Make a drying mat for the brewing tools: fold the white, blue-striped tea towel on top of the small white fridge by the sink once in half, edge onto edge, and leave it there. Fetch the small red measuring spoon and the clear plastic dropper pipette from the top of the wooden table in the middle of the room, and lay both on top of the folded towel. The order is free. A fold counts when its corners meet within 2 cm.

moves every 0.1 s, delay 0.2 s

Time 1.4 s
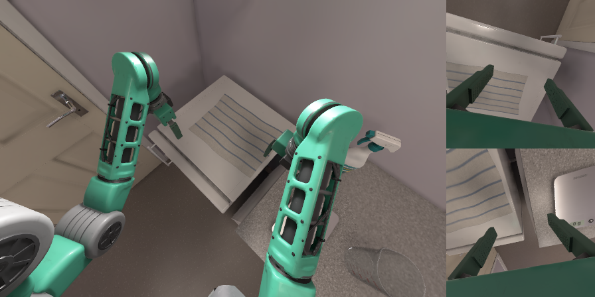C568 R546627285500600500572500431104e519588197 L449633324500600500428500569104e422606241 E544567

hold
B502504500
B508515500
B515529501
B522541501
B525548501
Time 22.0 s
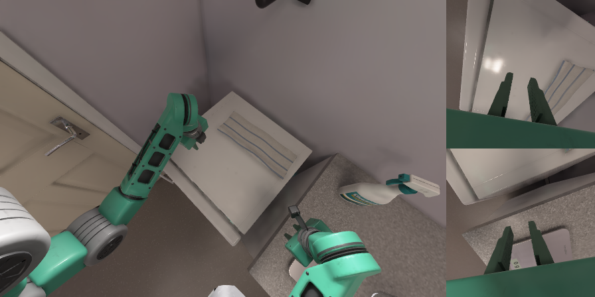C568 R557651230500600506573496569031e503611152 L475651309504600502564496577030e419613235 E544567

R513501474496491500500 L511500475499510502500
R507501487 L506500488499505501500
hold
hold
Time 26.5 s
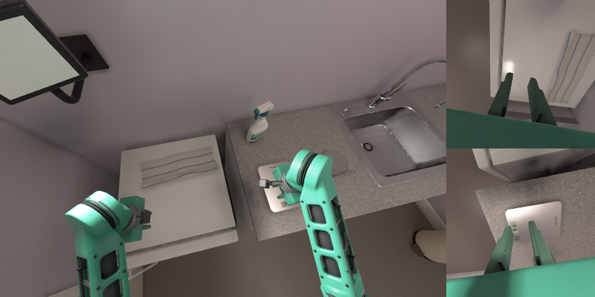C565 R548652277499600500471500596031e570611187 L436652253500600500487500599030e454612163 E488564

B485481482
B483478479
B481475476
B479473473
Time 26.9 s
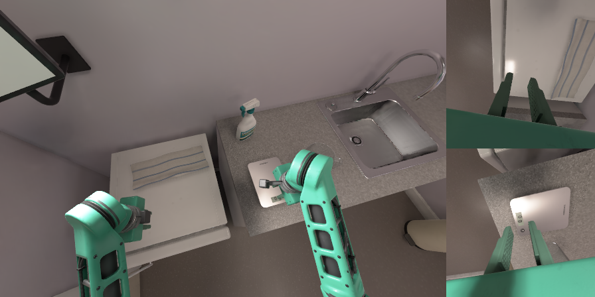C565 R548652277499600500471500596031e571611186 L436652253500600500487500599030e455612162 E488564

B477471471
B475468468
B473465466
B470463463
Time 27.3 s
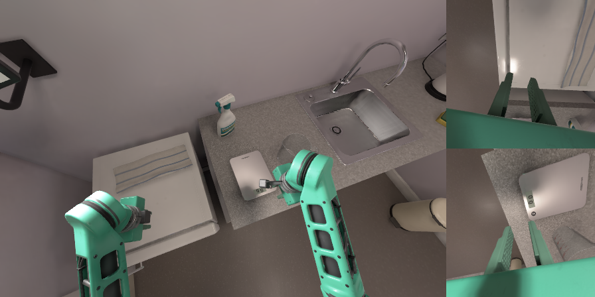C565 R548652277499600500471500596031e571611185 L436652253500600500487500599030e455612162 E488564

B468461461
B467459459
B465457457
B463455455
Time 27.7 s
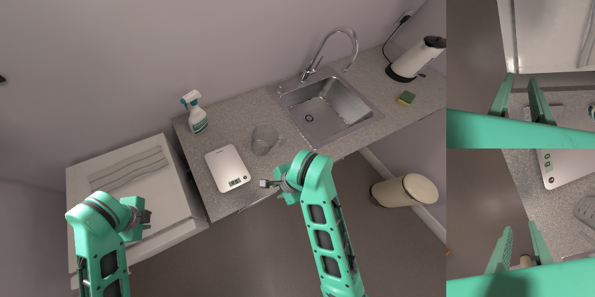C565 R548652277499600500471500596031e572611185 L436652253500600500487500599030e456612162 E488564

B461452452
B460451451
B459450450
B458448448
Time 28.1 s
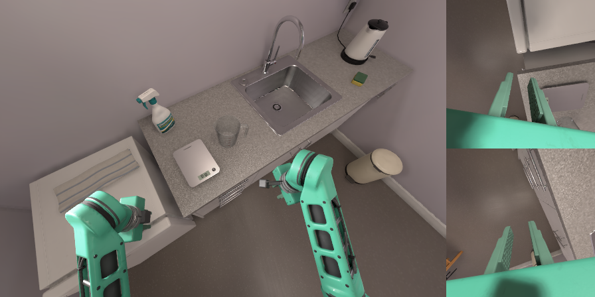C565 R548652277499600500471500596031e572611185 L436652253500600500487500599030e456612162 E488564

B457447447
B455445445
B453444443
B452443442
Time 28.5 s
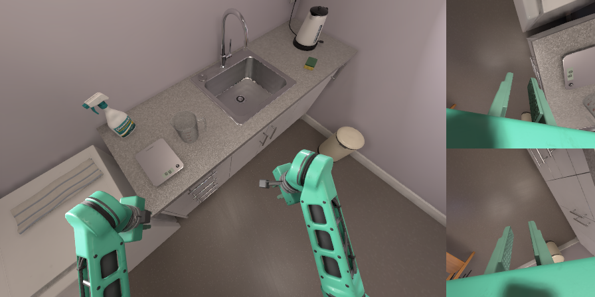C565 R548652277499600500471500596031e573611184 L436652253500600500487500599030e457612162 E488564

B453443442
B452442442
B451441441
B450440440
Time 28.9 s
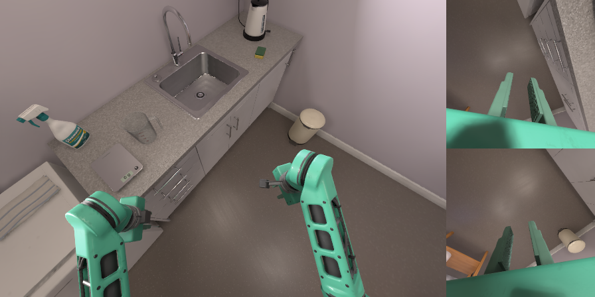C565 R548652277499600500471500596031e573611184 L436652253500600500487500599030e457612162 E488564

B450441440
B450441439
B450440438
B451440440
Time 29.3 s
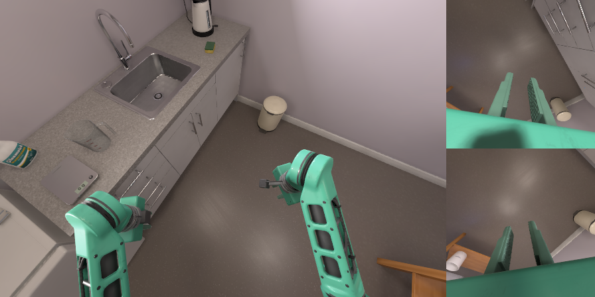C565 R548652277499600500471500596031e573611184 L436652253499600500487500599030e457612162 E488564

B451440441
B451441441
B450441439
B451442441
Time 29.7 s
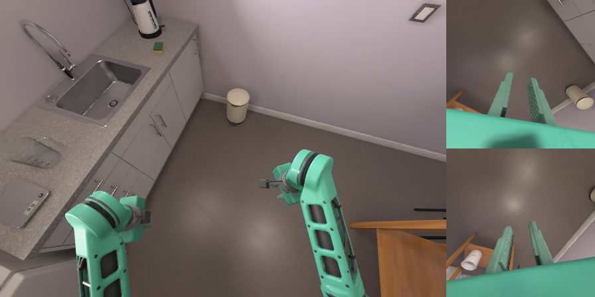C565 R548652277499600500471500596031e573611184 L436652253499600500487500599030e457612162 E488564

B452442441
B453443443
B454445444
B455445445
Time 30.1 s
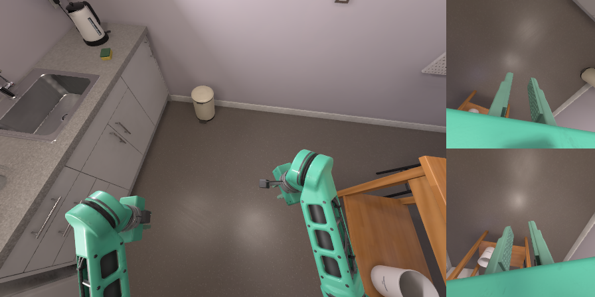C565 R548651277499600500471500596031e573611184 L436652253500600500487500599030e456612162 E488564

B456446446
B457447447
B459450449
B460451451
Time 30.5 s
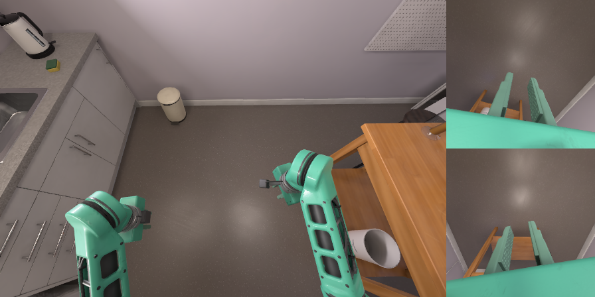C565 R548651277499600500471500596031e572611184 L436652253500600500487500599030e456612162 E488564

B462453453
B463454454
B465456456
B466458459
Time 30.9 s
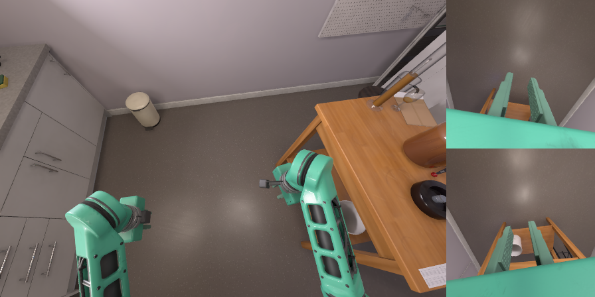C565 R548652277499600500471500596031e572611185 L436652253500600500487500599030e456612162 E488564

B468461462
B470463463
B473466466
B475468468
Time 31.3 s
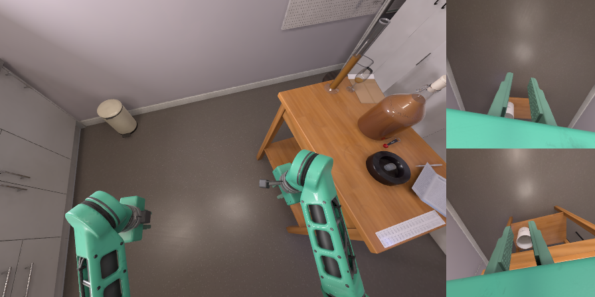C565 R548652277499600500471500596031e571611185 L436652253500600500487500599030e455612162 E488564

B477470470
B478472473
B480475476
B483478478
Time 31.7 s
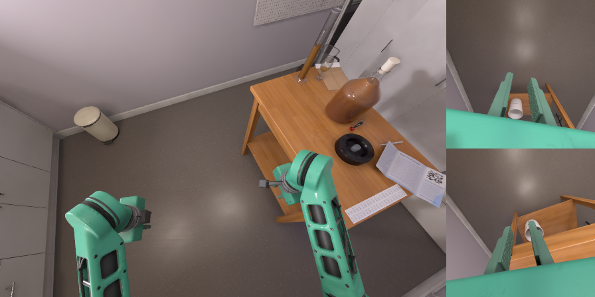C565 R548652277499600500471500596031e571611186 L436652253500600500487500599030e455612162 E488564

B486481481
B488484484
B490487487
B492490490
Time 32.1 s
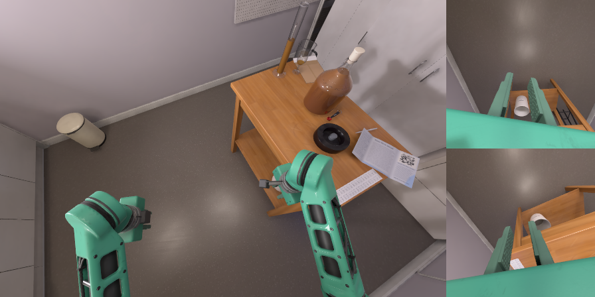C565 R548652277499600500471500596031e570611186 L436652253500600500487500599030e454612162 E488564

B494493493
B497496496
hold
hold
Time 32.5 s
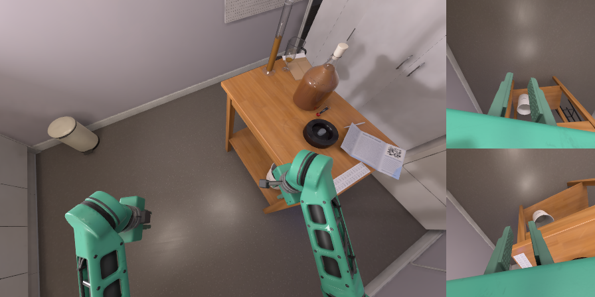C565 R548652277499600500471500596031e569611187 L436652253500600500487500599030e454612163 E488564

hold
hold
hold
B500498500
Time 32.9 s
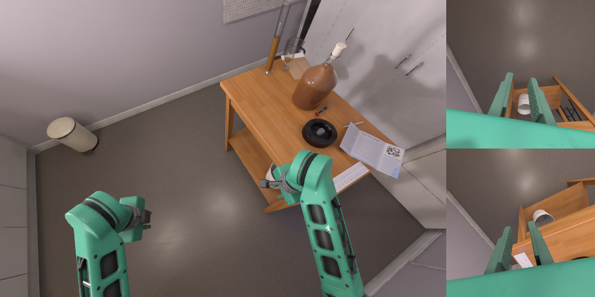C565 R548652277499600500471500596031e569611187 L436652253500600500487500599030e454612163 E488564

B501494500
B503489500
B504484500
B505478501
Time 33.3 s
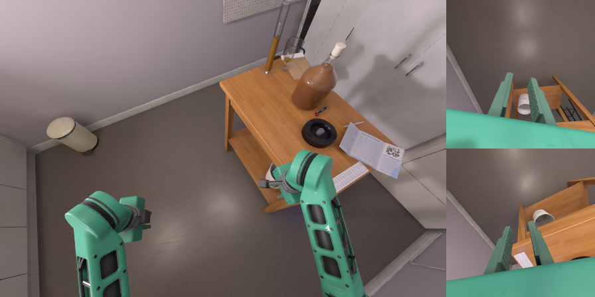C565 R548652277499600500471500596031e569611187 L436652253500600500487500599030e454612163 E488564

B506473501
B508468501
B509464500
B510459501
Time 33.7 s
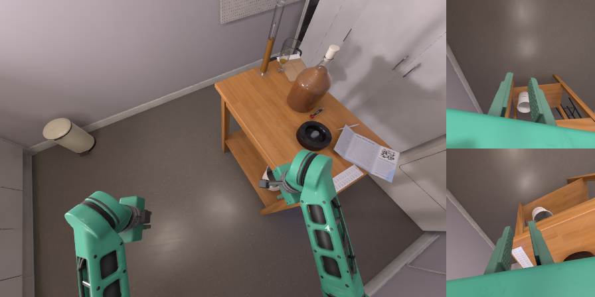C565 R548652277499600500471500596031e569611187 L436652253500600500487500599030e454612163 E488564

B511454501
B511450501
B512447501
B513443501
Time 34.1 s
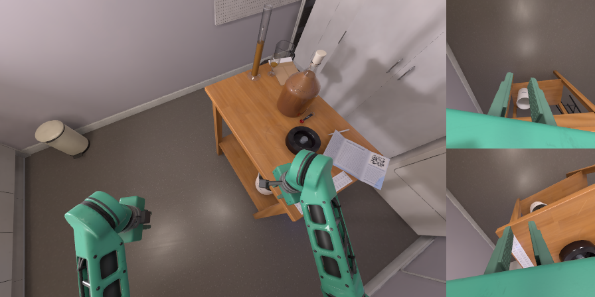C565 R548652277499600500471500596031e569611187 L436652253500600500487500599030e454612163 E488564

B515439501
B515436501
B516435502
B516433502
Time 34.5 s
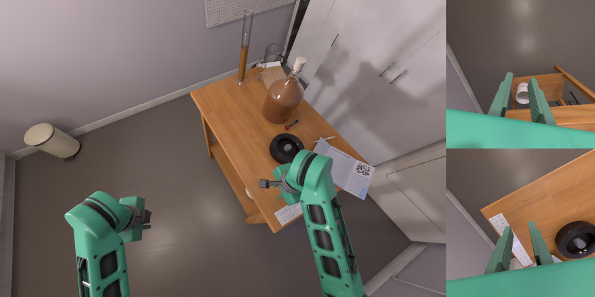C565 R548652277500600500471500596031e569611187 L436652253500600500487500599030e454612163 E488564

B517430502
B517427501
B517426501
B517426501
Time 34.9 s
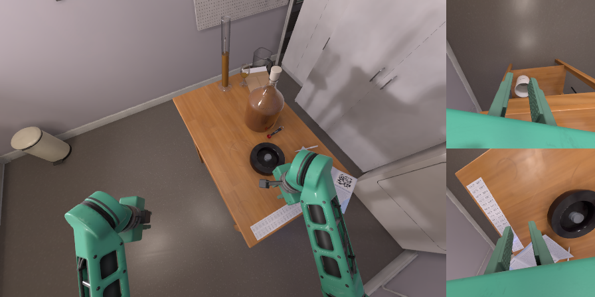C565 R548652277500600500471500596031e569611187 L436652253500600500487500599030e454612163 E488564

B518427502
B518426502
B517426502
B517427501
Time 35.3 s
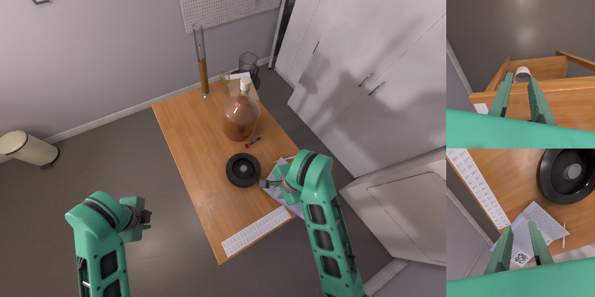C565 R548652277499600500471500596031e569611187 L436652253500600500487500599030e454612163 E488564

B517428501
B517430501
B516431502
B516433502
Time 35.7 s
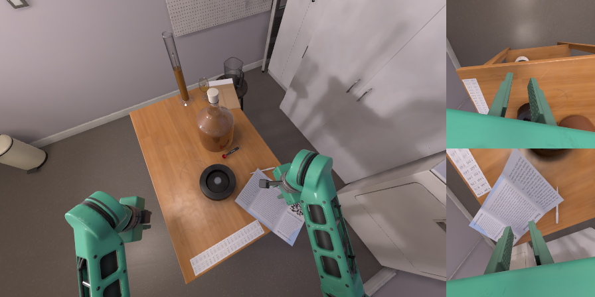C565 R548652277499600500471500596031e569611187 L436652253500600500487500599030e454612163 E488564

B515436501
B515439501
B514443501
B513446501
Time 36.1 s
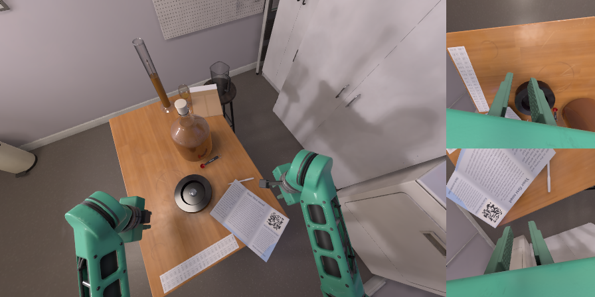C565 R548652277499600500471500596031e569611187 L436652253500600500487500599030e453612163 E488564

B511450501
B510454501
B510458501
B509463501
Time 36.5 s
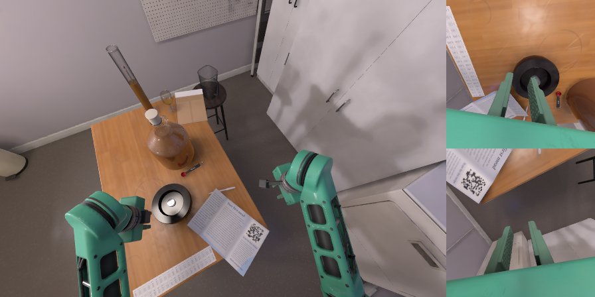C565 R548652277499600500471500596031e569611187 L436652253500600500487500599030e454612163 E488564

B508468501
B507472501
B505478500
B504483500
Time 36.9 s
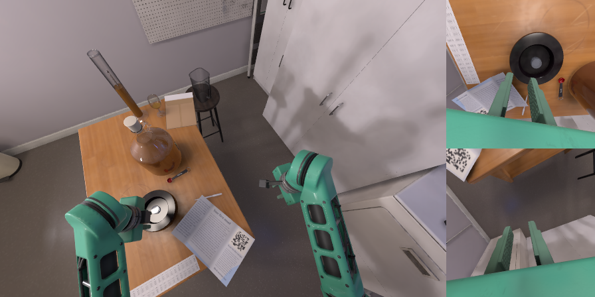C565 R548652277499600500471500596031e569611187 L436652253500600500487500599030e453612163 E488564

B503488500
B502493500
hold
hold
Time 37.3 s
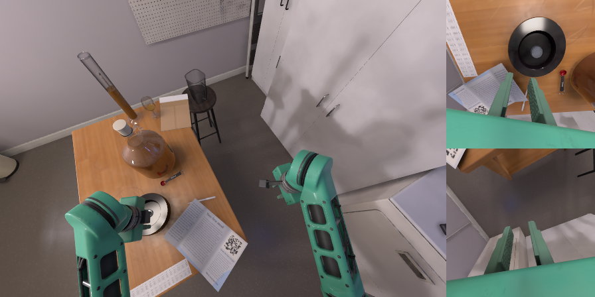C565 R548652277499600500471500596031e569611187 L436652253500600500487500599030e453612163 E488564

hold
hold
hold
hold
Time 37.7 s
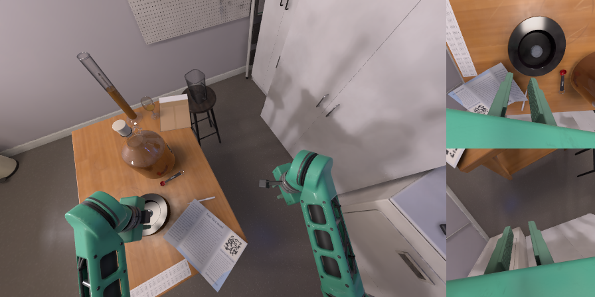C565 R548652277499600500471500596031e569611187 L436652253500600500487500599030e454612163 E488564

R491501500500500500496
R479502499500501500500
R463503498
R450503498500502500500
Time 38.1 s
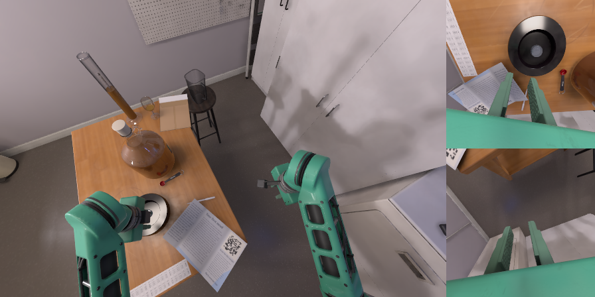C565 R544652277500600500471500596031e569611188 L436652253500600500487500599030e454612163 E488564

R444504498
R443504498500502501500
R443504498
R442504498500502501500
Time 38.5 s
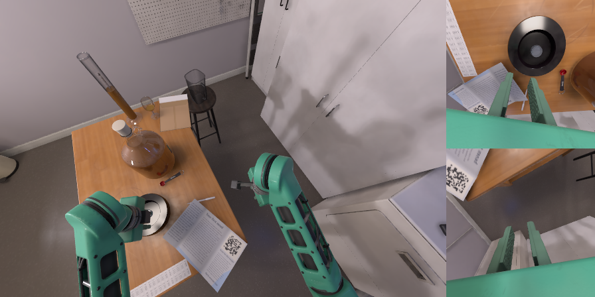C565 R523654276500600500473500596027e567614196 L436652253499600500487500599030e454612163 E488564

R443504498e480502522
R445507498500502500500e477500521
R450516499
R457528498500502501500
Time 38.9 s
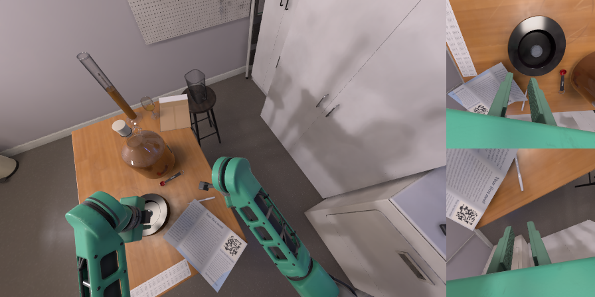C565 R499656275501600500476500597027e559615206 L436652253499600500487500599030e454612163 E488564

R472536499
R487540500
R497533500
R500521500
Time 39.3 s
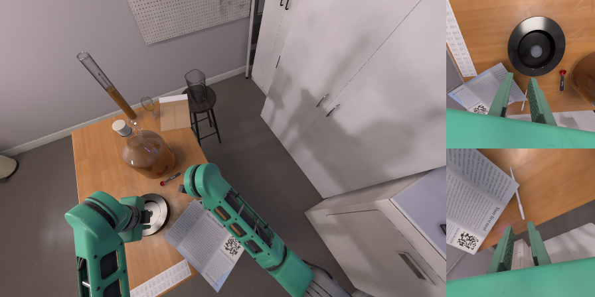C565 R486669274501600500478501597027e553619210 L436651253499600500487500599030e454612163 E488564

R500509501
hold
R500501500
hold
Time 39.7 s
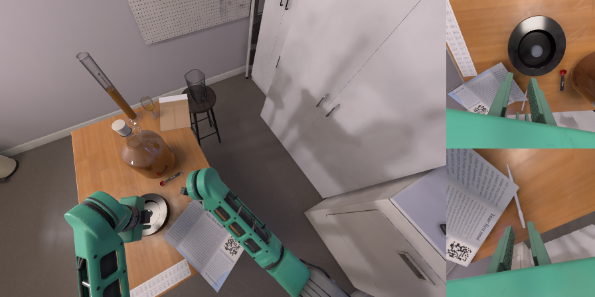C565 R486675274500600500478500597027e554621209 L436651253500600500487500599030e454612163 E488564

hold
hold
R499508501
R499516502
R499519501
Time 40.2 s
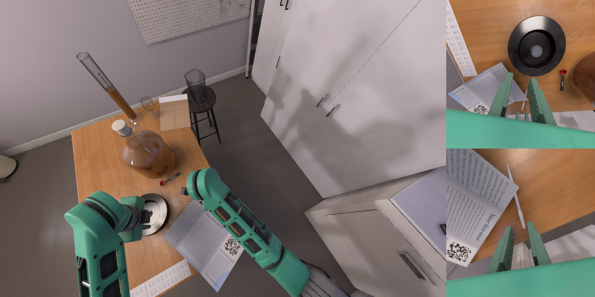C565 R486675274500600500478500597027e554621209 L436651253500600500487500599030e454612163 E488564

R499515501
R499511501
R500507500
R500503500
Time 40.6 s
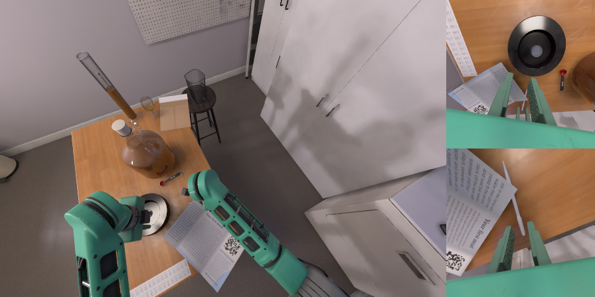C565 R485682275500600500478500597027e554623209 L436651253500600500487500599030e454612163 E488564

hold
hold
hold
R500501500500500500483
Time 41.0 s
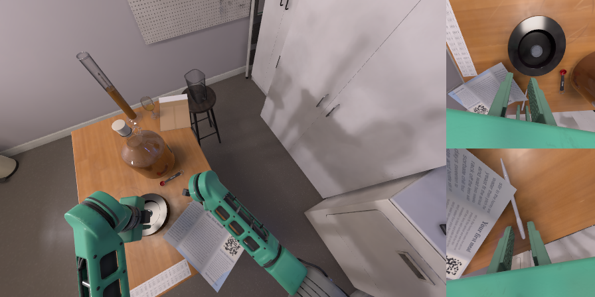C565 R485683275500600500478500597027e554623209 L436651253500600500487500599030e454612163 E488564

hold
R500501500
hold
hold
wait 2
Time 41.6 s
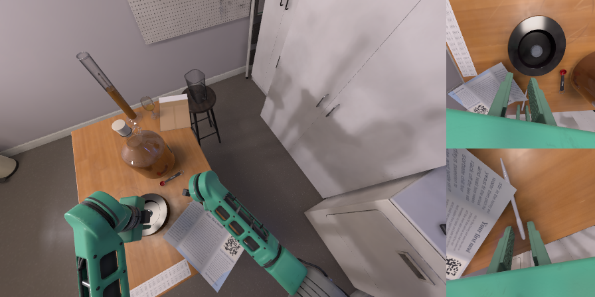C565 R485684275500600500478500597026e554623209 L436651253500600500487500599030e454612163 E488564

hold
hold
R500500500500500500497
hold
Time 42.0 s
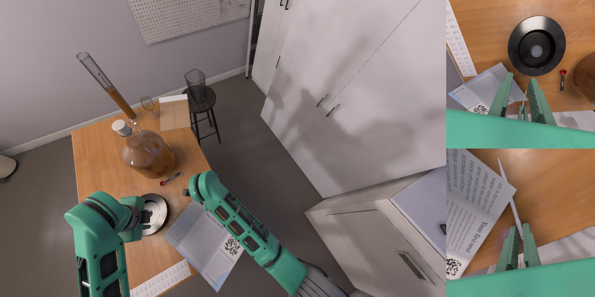C565 R485684275500600500478500597011e554623209 L436651253500600500487500599030e454612163 E488564

hold
R503499502 L502501503500499501493
R506497504 L504502506499499503500
R512495507 L506503510499498505500
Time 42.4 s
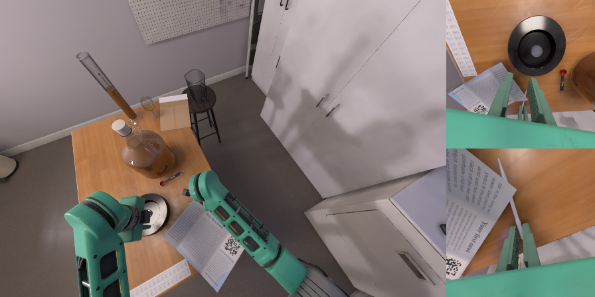C565 R486684275500600500478500597010e554623209 L436652253499600500487500599030e453612163 E488564

R517493510 L508503515498497506500
R522490511 L511505519497496508500
R526486512 L514506524497495511500
R529477507 L517508528497493513500
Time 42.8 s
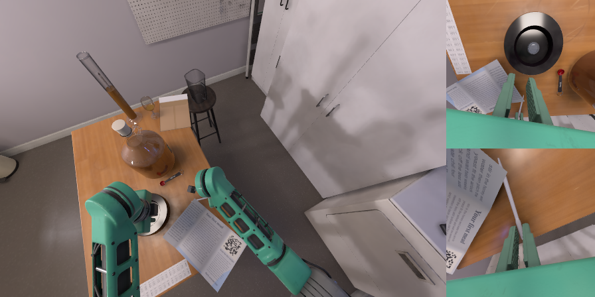C565 R492681279500600500478500597010e556623209 L439653259490599496483502598023e452612169 E488564

R530469503 L520508532496492515500
R531465499e512488489 L521508534496492515500e504498527
R534468497 L521507534496493515500
R538474496 L521508534495492515500
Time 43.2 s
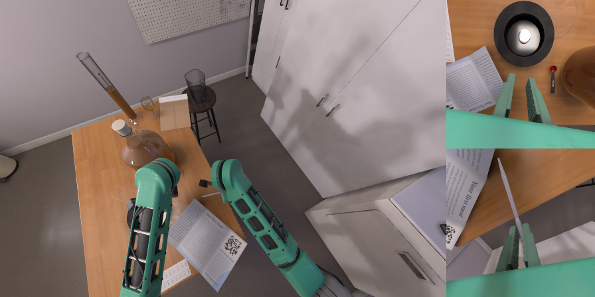C565 R505670280499600500478500597010e561620205 L447657271471595489472502596023e454612185 E488564

R541482497 L520508535496492515500
R540485497e507498491 L514509532497493514500e518483548
R538489496e504502494 L507511529497494513500e517479545
R538490496 L498514530498496509500e512485541
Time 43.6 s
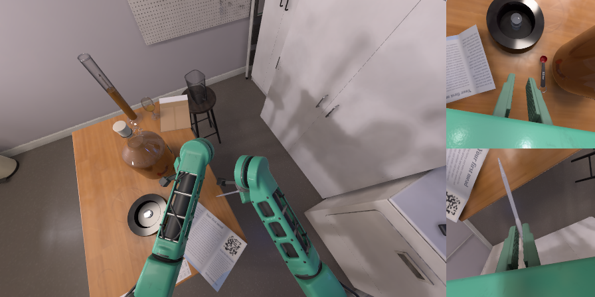C565 R521661279500600500478500597010e566619198 L455661285453586478460502592023e461606208 E488564

R542489496 L489519530e504497533
R543489496 L480524525500500501500
R538490497 L477526517
R531492497 L479523509
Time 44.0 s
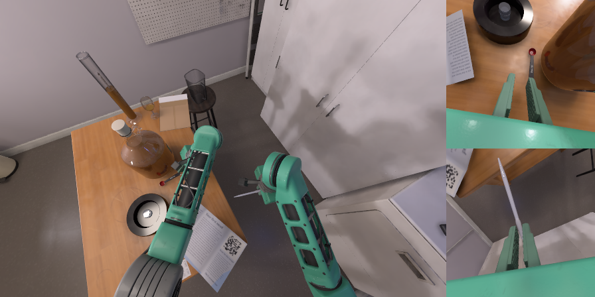C565 R538655278499600500478500597010e569617192 L452667297446580474457500590023e464601223 E488564

R522494498 L485518502
R513497498 L491511499
L496505499
R501500500500500499500
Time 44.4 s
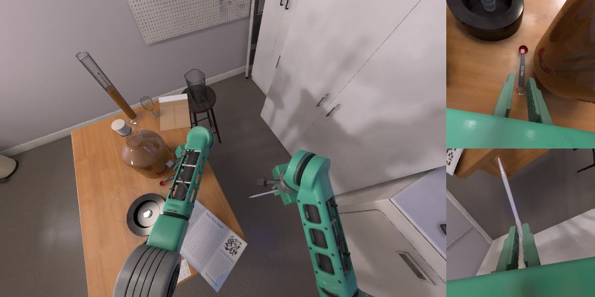C565 R548652277499600500477500597010e569615188 L445674299446580474457500590023e462604225 E488564

hold
hold
L496507500500500499500
L493513500
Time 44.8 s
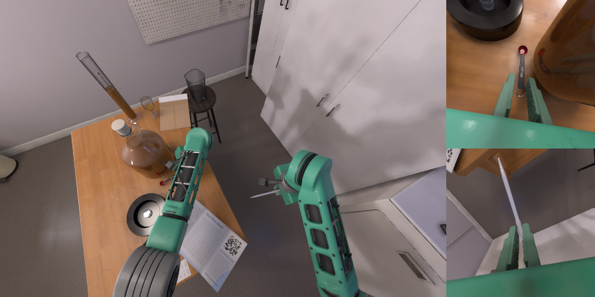C565 R548652277500600500477500597010e569615188 L445674299447581475457500590023e462604224 E488564

Re501485496 L492515500e498505500
L495513500e498504500
L497510499e499503499
L498507499e499504498
